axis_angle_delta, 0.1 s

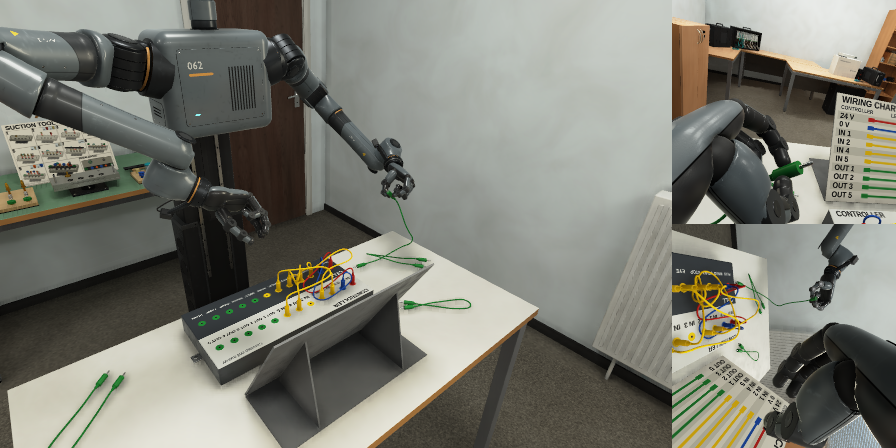R 384 -81 319, 70 25 -67, -33 94 0, 25, tips 17 26 124, 25 67 125, 6 67 125, -13 40 67. L 340 415 260, 25 -75 -61, -97 -21 -14, 1, tips 17 -33 107, 25 -56 108, 6 -44 66, -13 -42 58. Base. Camera 1104 -448 763, -68 57 -46, 63 77 2

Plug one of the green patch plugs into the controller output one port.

right position: 0.0 0.0 0.0; gripper: 2.5; thumb: 0.0 0.0 0.0; index: 0.0 0.0 0.0; middle: 0.0 0.0 0.0; ring: 0.0 0.0 0.0
left position: 0.0 0.0 0.0; gripper: 0.0; thumb: 0.0 -0.3 -0.1; index: 0.0 0.4 -0.2; middle: 0.0 0.0 0.0; ring: 0.0 0.1 0.1
base: 0.0 0.0 0.0
